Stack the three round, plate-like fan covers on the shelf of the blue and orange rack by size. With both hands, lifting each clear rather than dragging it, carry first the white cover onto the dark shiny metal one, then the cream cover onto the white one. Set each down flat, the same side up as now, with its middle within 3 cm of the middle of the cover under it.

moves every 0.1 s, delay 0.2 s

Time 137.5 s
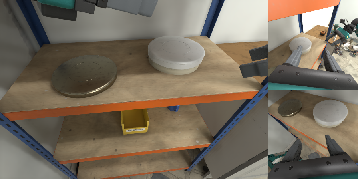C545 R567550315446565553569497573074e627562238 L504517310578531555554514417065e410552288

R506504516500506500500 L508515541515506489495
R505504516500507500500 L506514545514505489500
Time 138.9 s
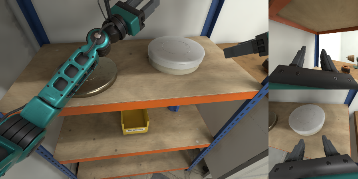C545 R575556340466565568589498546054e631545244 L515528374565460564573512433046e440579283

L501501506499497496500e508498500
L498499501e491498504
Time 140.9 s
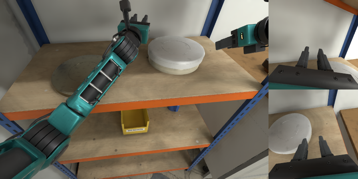C545 R580563361486564575598499519036e627513258 L508549386523495597597503477028e451581281

R503506515500506500497 L498520499482495503500
R504505515500506500500 L498518499482495502500
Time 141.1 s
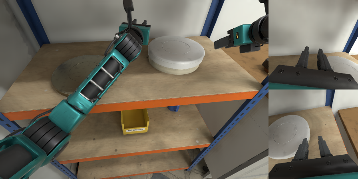C545 R580564364490564576599499514033e625510262 L508554386519509598598504481028e452579283

R504506514500506500497 L499517498482495501497e504483511
R503506514501507500500 L499516498482496501500e503481512
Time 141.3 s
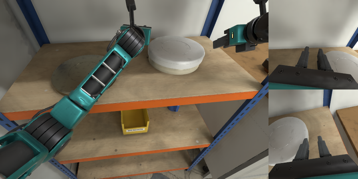C545 R581565367493564576600499510030e623509266 L507559385514522596599504484028e453577284

R503506515500507500500 L498515498482496501506e503480512
R503505515500506500500 L500514497481497500500e504478512
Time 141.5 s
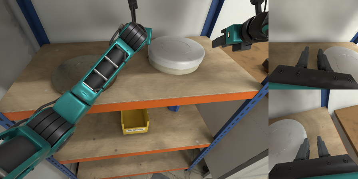C545 R582566371497564576600499505027e620508269 L507562385511536593599503487028e454574286

R503506514500506500500 L500513497481497499500e504475512
R502504510500505500500 L500509498487498499500e502481508
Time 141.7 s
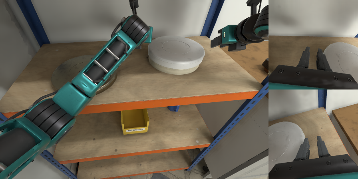C545 R583568374501564577600500499027e618507273 L507566385507548587599502490024e455569289

R501502505500502500503
L499500500499500500500
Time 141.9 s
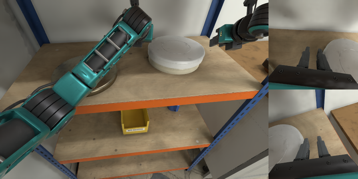C545 R583569377504564576600500495027e616506276 L507569384506560579600501492024e456564291

R500500499500500500496
L500500500
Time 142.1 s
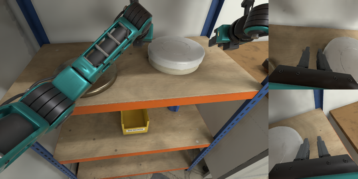C545 R584570378506564576600500493028e615507277 L507570384505564577600500493024e456562292

hold
hold
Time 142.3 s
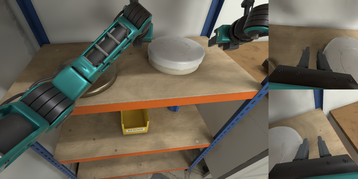C545 R584570378506564576600500493030e615507277 L506570384506564577600500493024e456562292

R500499497501499500500
R499494479502496501500
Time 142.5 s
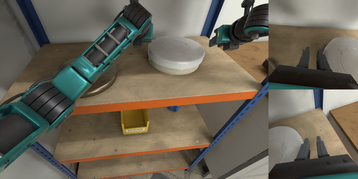C545 R584570378506564576600500493024e615507277 L507570384506564577600500493024e456562292

R498490458502493502500 L500500500
R497489448503492502500 L500500500
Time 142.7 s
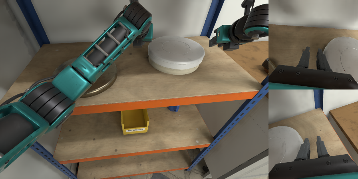C545 R584570378505564577600500493024e615507277 L507570384506564577600500493024e456562292

R496491449504492502500
R496494458506493501500 L500501501
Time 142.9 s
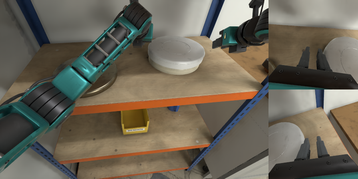C545 R583567369501563578600501498024e622510268 L507570384506564577600500493024e456562292

R495496466507494501500e512577459
R495498471507495501500e499582466
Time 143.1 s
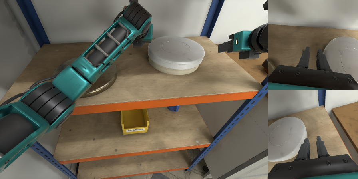C545 R582565357495560580600502504024e629520256 L506570384506564577600500493024e456562292

R498511482509497500500e491569471 L500501500
R501527496512500499500
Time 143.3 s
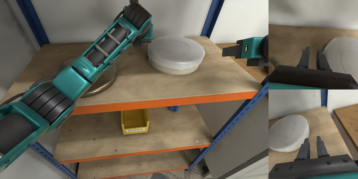C545 R581564350491555583600503509024e632536246 L507570384506564577600500493024e456562292

R503534510510504499500 L500501501
R506530522505507500500 L500501501
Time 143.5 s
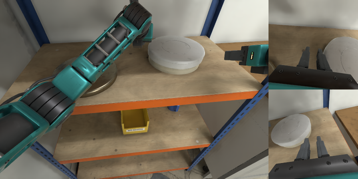C545 R581565345488549586599502512024e630552240 L507570384506564577600500493024e456562292

R506518531500508502500
R508507535496509503500e491507537 L500501500
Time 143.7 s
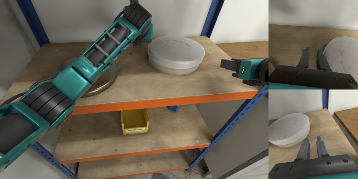C545 R581573347491542590600501509024e627560238 L507570384506564577600500493024e456562292

R509500536493509503500
R505495536490506501500 L500501501
